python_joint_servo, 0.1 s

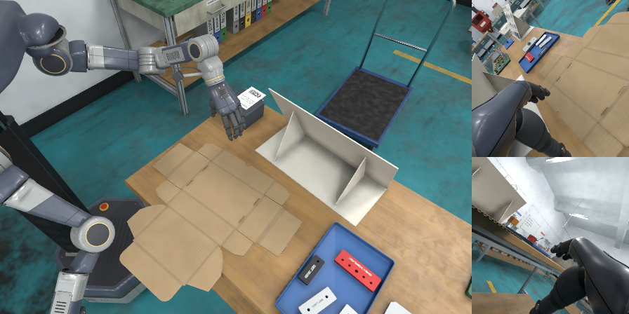R joints 22 41 93 63 41 -107 -112, 457 -487 827, 81 16 -57, 56 11 82, 96, tips 15 -12 123, 21 106 124, 4 106 125, -13 107 122, -28 104 102. L joints 22 72 -50 70 69 -84 -21, 602 79 1014, 0 0 -100, -57 82 0, 96, tips 15 12 123, 21 -106 124, 4 -106 125, -13 -107 122, -28 -104 102. Torso joints 555. Base. Camera 667 -589 1708, -2 61 -79, 100 3 0
right.servo_j([0.388, 0.715, 1.620, 1.104, 0.718, -1.865, -1.953])
right.gripper.move(0.096)
right.move_thumb(0.015, -0.012, 0.123)
right.move_index(0.021, 0.106, 0.124)
right.move_middle(0.004, 0.106, 0.125)
right.move_ring(-0.013, 0.107, 0.122)
right.move_little(-0.028, 0.104, 0.102)
left.servo_j([0.391, 1.259, -0.865, 1.214, 1.207, -1.461, -0.368])
left.gripper.move(0.096)
left.move_thumb(0.015, 0.012, 0.123)
left.move_index(0.021, -0.106, 0.124)
left.move_middle(0.004, -0.106, 0.125)
left.move_ring(-0.013, -0.107, 0.122)
left.move_little(-0.028, -0.104, 0.102)
torso.move(0.555)
base.move(0.000, 0.000, 0.000)

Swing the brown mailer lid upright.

right.servo_j([0.530, 0.652, 1.552, 0.854, 0.723, -1.862, -2.107])
left.servo_j([0.350, 1.246, -0.868, 1.148, 1.228, -1.438, -0.469])
